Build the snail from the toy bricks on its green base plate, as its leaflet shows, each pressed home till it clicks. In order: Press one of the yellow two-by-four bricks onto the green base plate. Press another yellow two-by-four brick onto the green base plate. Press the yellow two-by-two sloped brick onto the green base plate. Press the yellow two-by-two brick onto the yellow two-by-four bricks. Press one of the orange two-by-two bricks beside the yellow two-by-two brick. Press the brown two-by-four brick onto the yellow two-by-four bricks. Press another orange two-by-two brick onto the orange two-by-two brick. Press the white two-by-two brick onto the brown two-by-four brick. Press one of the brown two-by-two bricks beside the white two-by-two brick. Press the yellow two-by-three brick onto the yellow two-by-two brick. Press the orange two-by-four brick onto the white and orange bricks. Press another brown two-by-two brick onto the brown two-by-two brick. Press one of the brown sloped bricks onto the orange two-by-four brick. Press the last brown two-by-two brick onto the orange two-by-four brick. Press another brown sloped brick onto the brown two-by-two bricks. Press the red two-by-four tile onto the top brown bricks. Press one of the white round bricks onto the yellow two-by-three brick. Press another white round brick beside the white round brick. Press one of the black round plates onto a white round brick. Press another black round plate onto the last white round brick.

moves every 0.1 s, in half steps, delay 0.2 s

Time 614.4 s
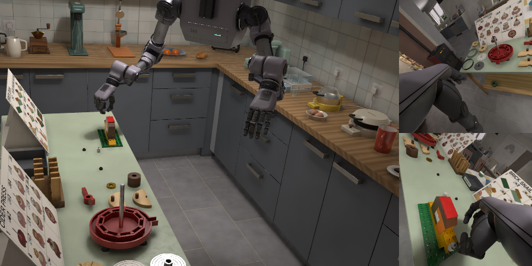C524 R406695723499600500450500414010t516529608i522564610m505543574r489540566l473537560e451642821 L562640585500600500541500591096t515512623i526395624m505394625r484394622l460398603e590633674

R476498405500472500500
R476496403500472500500
R476498403500472500500
R477498405500474500500
R476500403498474499500
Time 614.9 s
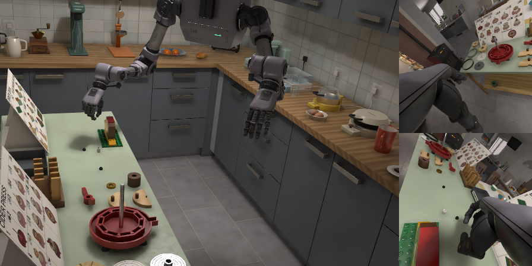C524 R399694698500600500472500404010t516529608i522564610m505543574r489540566l473537560e445651795 L562640585500600500541500591096t515512623i526395624m505394625r484394622l460398603e590633674

R476504403498474499500
R476514409499474502500
R480532426499474502500
R485550446500478500500
R491554471500484500500
